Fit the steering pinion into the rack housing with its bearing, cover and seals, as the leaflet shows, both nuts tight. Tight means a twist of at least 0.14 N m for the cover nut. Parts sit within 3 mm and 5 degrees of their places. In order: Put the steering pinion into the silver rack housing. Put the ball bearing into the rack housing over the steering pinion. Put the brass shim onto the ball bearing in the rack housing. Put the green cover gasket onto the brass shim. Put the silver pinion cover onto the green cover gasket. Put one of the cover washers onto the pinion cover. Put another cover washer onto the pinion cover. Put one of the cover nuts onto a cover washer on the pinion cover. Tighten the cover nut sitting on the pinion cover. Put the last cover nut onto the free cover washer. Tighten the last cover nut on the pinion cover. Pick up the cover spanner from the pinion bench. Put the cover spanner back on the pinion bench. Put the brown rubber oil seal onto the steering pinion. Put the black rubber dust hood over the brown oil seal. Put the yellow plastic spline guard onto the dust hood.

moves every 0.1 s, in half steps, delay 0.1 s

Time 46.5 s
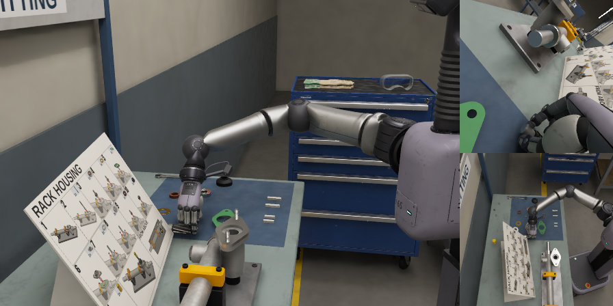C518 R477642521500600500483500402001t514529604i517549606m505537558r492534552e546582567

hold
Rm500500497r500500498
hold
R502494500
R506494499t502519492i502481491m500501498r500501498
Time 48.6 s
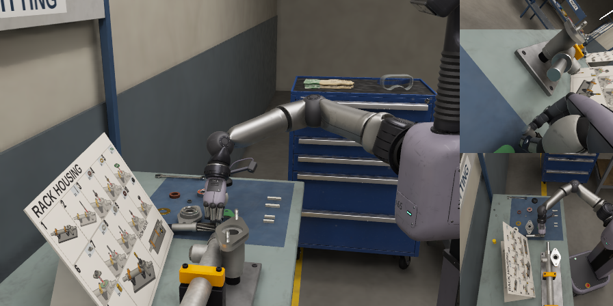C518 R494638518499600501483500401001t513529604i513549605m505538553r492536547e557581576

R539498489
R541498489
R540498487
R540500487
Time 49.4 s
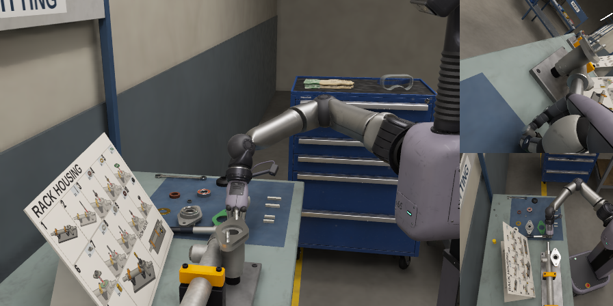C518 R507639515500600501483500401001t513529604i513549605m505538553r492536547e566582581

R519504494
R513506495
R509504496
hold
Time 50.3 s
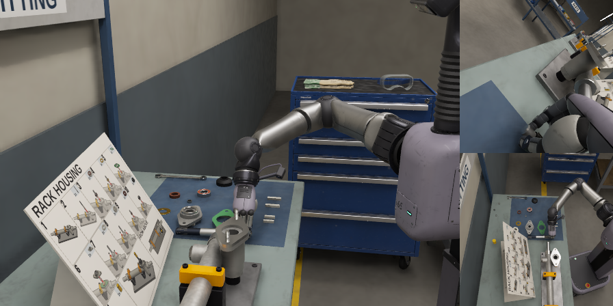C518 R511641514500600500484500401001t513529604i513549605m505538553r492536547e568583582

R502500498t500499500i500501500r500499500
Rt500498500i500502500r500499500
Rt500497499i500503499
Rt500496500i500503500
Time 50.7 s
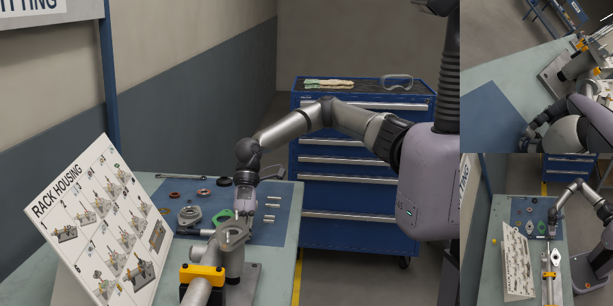C518 R511641514500600500484500401005t513527604i513552606m505538553r492535547e568583582

Rt500493500i499507500m500498503r500499504
Rt500495500i499506500m500498504r500499506
Rm500499506r500499506
Ri500501500m500500505r500500505
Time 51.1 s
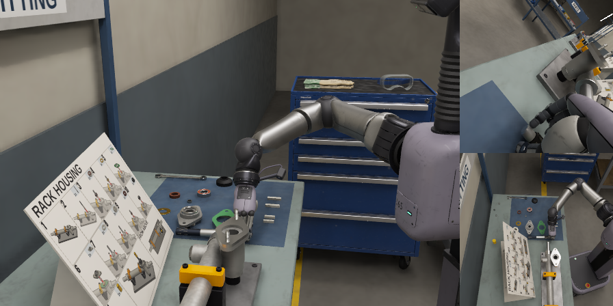C518 R511641514500600500484500401013t512521604i512558605m505536556r492534551e568583582

R500496498t500498500i500501500m500500502r500500503
R502488498m500500502
R502478498t500498501i500501500m500500502
R502470498i500501500
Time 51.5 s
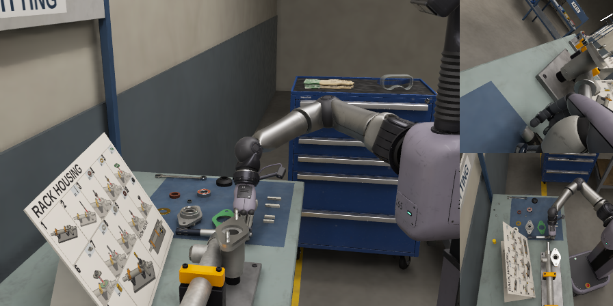C518 R511640514500600500484500401015t512519604i512560605m506536560r492534555e568583582

R498468498t500497500i500503500
R480468502500504500500i500503500m500501501
R462468506500506500500t500497500
R450470507500508500500t500496500i500503500
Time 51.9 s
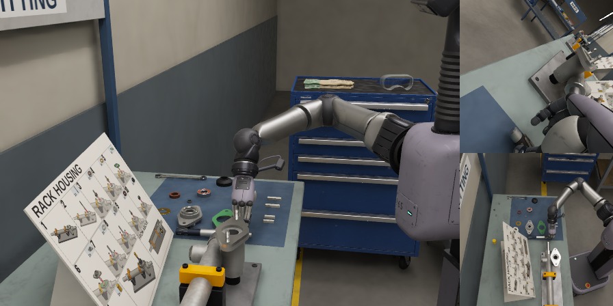C518 R509635514500600500482500402020t512517604i513563605m506536562r492534555e568582582

R445472508500506500500i500503500
R437480510t500495500i500505500
R429488514t500497500i500503500
R425498515t500495500i500505500e452496470
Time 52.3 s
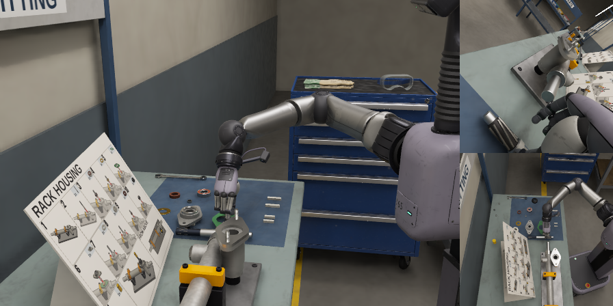C518 R498630516500600500479500402027t512512605i512567605m506537562r492534555e563579579

R427500514
R453502509t501497500
R478500503502502502500
hold
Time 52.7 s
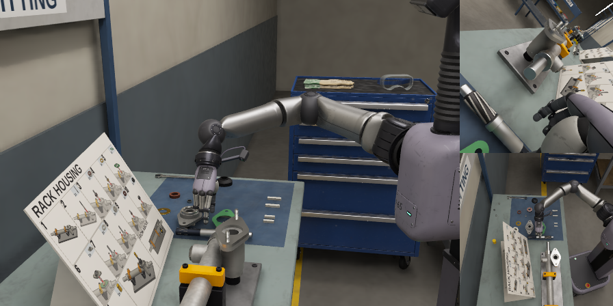C518 R487631519500600500479500402032t512508605i512571605m506537562r492534555e554578574

hold
hold
Ri500501500m500500501
Rt500496500i502506500m499501510
Rt500489501i504510501m498512530
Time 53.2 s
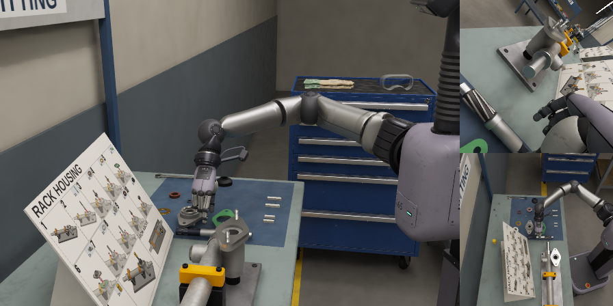C518 R486631519500600501478501402033t513508605i512571605m506537562r492534555e554578574

Rt500484499i505516499m499531539
Rt500486498i505510499m500548531
Ri504507498m501536515
Rm501524502
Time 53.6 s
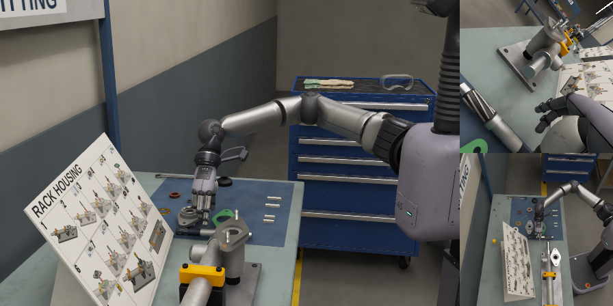C518 R486631519499600501478501402069t513493604i518586605m504564603r492534555e554578574

Rm501511499
hold
hold
hold
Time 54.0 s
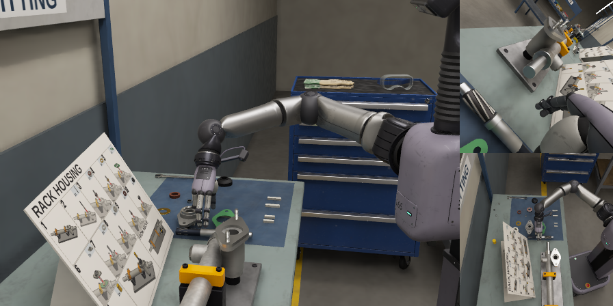C518 R486631519499600501478501402080t513490603i520589604m505589605r492534555e554578574

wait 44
R502512498500498500500t500506501i500496501m500498500
R503524497500496500500t500513501i500487501m500489500
R503534497500496500500t500515501i500485501m500488500
R503536495500496500500t500512500i500487500m500488500
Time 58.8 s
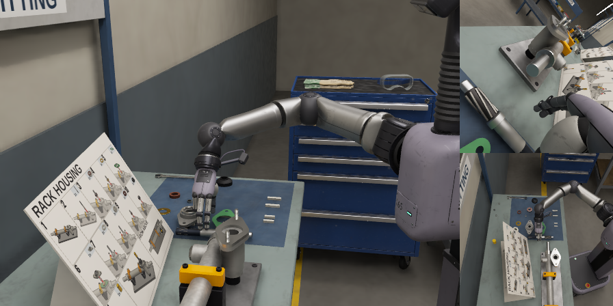C518 R487633518500600501480501402070t513498605i520580605m505583605r492534555e554579573

R503530495t500512500i500488500m500488500
R502522498t500507500i500495500m500488500
R502516498t500507500i500495500m500495500
R502514498i500496500m500495500
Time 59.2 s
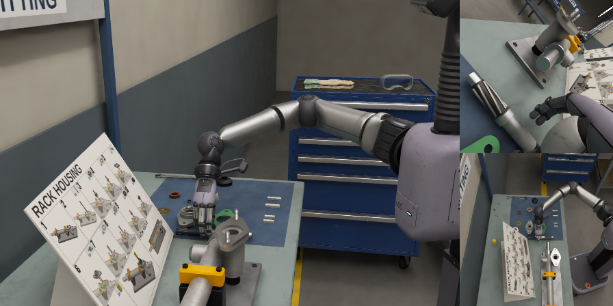C518 R487639518500600501481501402044t513511605i520568605m505568605r492534555e553580573

R502514498t500503500i500498500m500498500
R500512498t501513498i500494499m500493498r500500499
R500508498t500504500i500498500m500497500r500500501
Rt501514497i499492499m500492498r500500499
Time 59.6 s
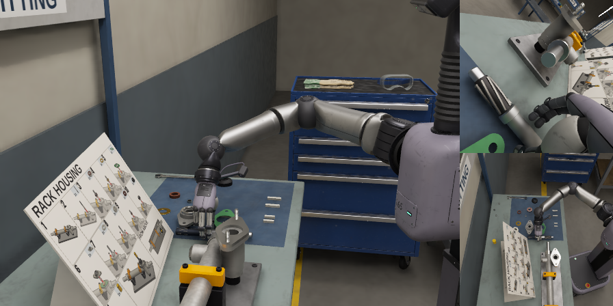C518 R487641518500600501481501402031t513519604i520563605m505563604r492534555e552581573

Rt499494501i500501501m500501501r500500501
Rt499500501i500498501m500498501
Rt499495501i501497500m500497501
Ri500494500
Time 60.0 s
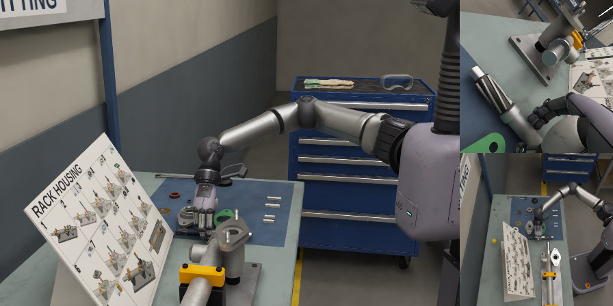C518 R487642518500600501481501402028t513520605i520561606m505561605r492534555e552581572

Ri500494500m500495500
Ri500495500m500495500
Ri500494500m500495500
Ri500498500m500495500
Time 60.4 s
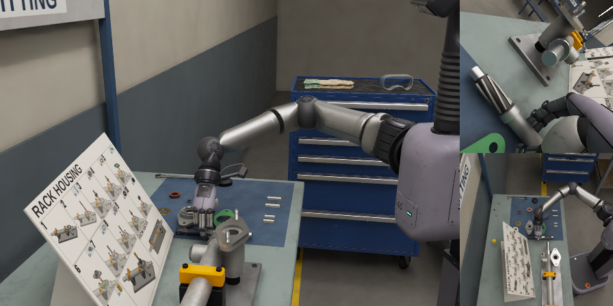C518 R487642518500600501481501402023t512519604i520554606m505554605r492534556e552581572

Rm500495500
Rm500495500
Rt500504500i500497499m500498499
Rt501514497i499492498m500495497r500500498
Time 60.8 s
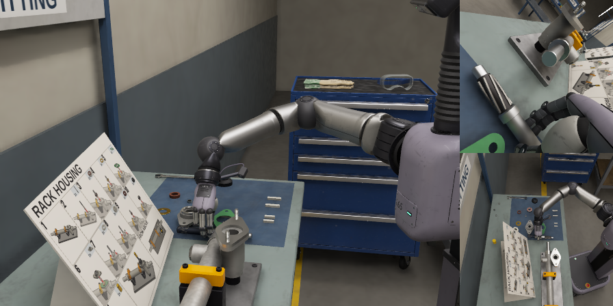C518 R486642518500600501481501402019t512519604i520552606m505549606r492534556e552581572

Rt502524492i498487495m499491494
Rt503529488i497485494m499487492r500500497
Rt503528489m499487493
Rt503528489i498484494m500486493r500500498
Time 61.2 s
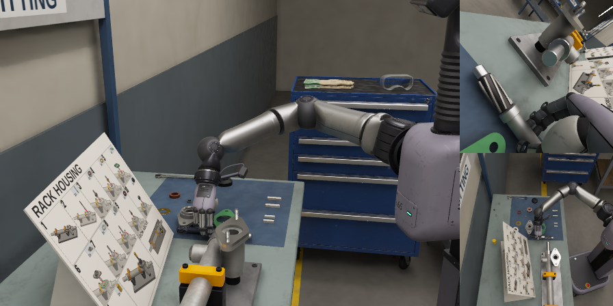C518 R487642518500600501481501402013t512523604i519550605m504549604r492534553e552581572

Rr500500498
Rr500500498
hold
R502496500t504529488i495487494r500500498
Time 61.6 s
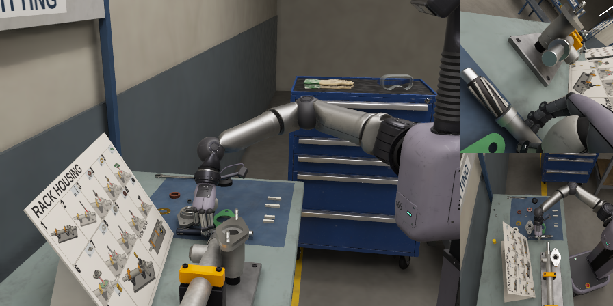C518 R486642518500600501481501402013t512522604i522548605m509549605r492534551e552581572

R502492500
R502486500
R502482498t505529488i497486494r500501498
R501480496
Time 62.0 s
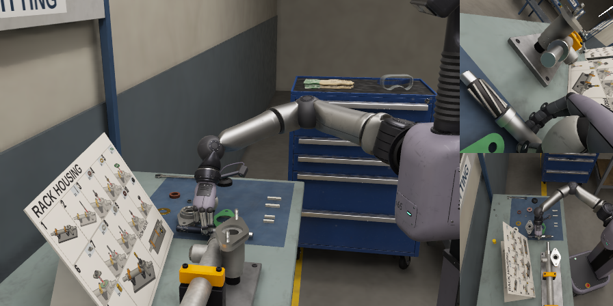C518 R487641518500600501481501402013t512522604i519548605m508549605r492534549e552581573

R502480498
R502480500
R502482500t505529488r500501499
hold
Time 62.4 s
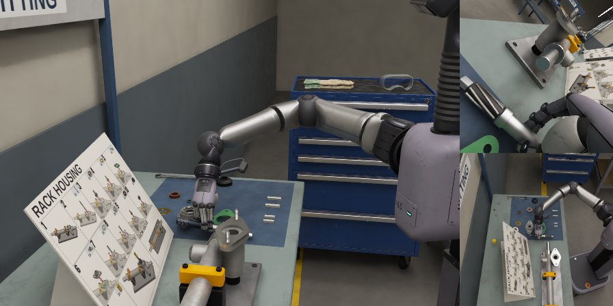C518 R487638518499600501481501402013t512522604i519548605m508549605r492535547e553580573

hold
hold
hold
R503486497503500512500
R504476499503498522500
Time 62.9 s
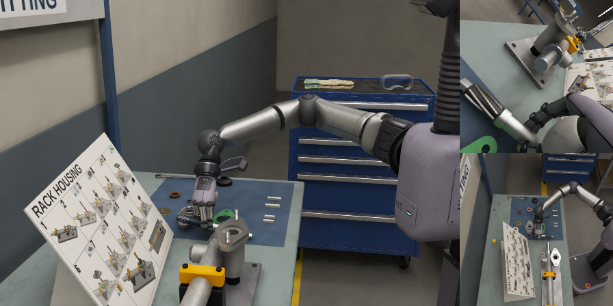C518 R487637518499600501481501402013t512522604i519548605m508549605r492536547e553580573

R506468499505498530500
R507468496505498532500t506530488m496485492
R507470494505498532500
R505470495505498532500
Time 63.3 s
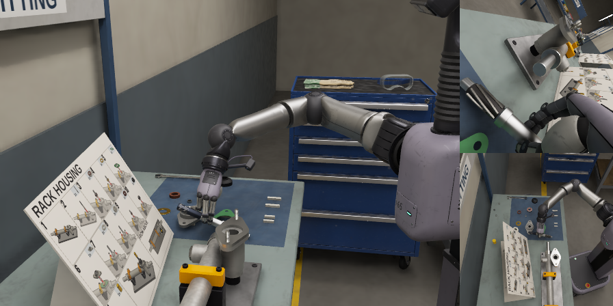C518 R487633518481598504482500402013t513522604i519549605m506548605r492536547e558579577

R505470495503498532500t504530487m500488494
R507472496503498532500t502530487m500490495
R507474496503496532500
R507476496505496532500
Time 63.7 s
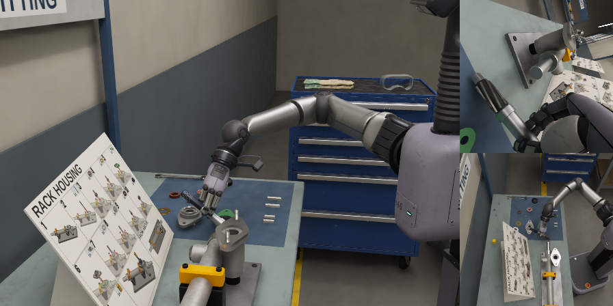C518 R487628518461592506484499401013t516522604i519549605m505547604r492536547e564579580

R507478494505496532500t500529488i498484493
R505480497503494532500
R505480497503494532500
R505482497503494532500t499529488m501490495
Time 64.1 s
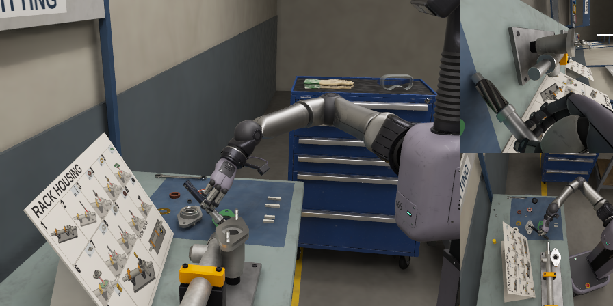C518 R487625517443582506487498401013t516522604i520549606m503547604r492536547e570581583

R505482497503494532500
R505484497503494532500
R505484497503492532500
R505486495501492533500t499529488i497485493m499488494
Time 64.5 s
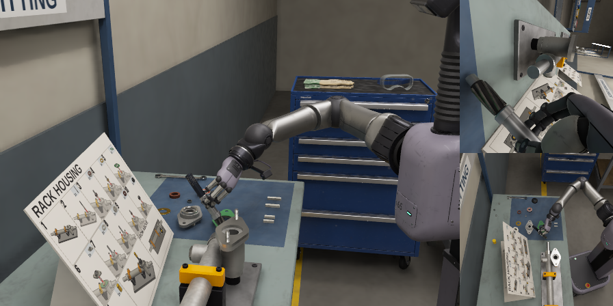C518 R487622517427568505491498400013t515523604i520549606m505548605r492536547e575584585

R503488497501492533500
R503490497501492533500
R503492497501490533500
R503494497499490533500
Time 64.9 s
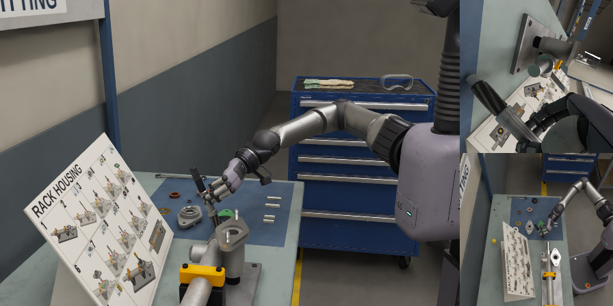C518 R486620517414552502497498400013t513523604i518550605m503548605r492536547e579586586

R503496497499490533500
R502498498499490533500
R502498498499490533500
R502498498499490531500t499528488i499484493e504496501
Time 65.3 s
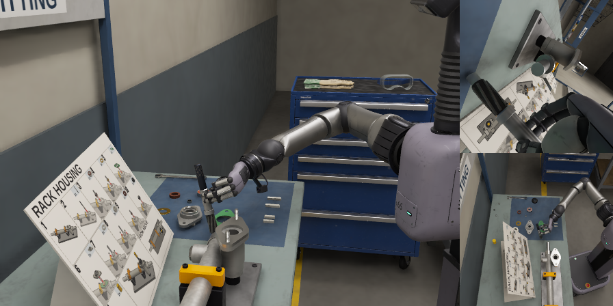C518 R486619517406533495504497400013t513523604i518549605m503548605r492536547e583588587

R503498497499492521500
hold
Ri496487494
Ri495489495m501486493
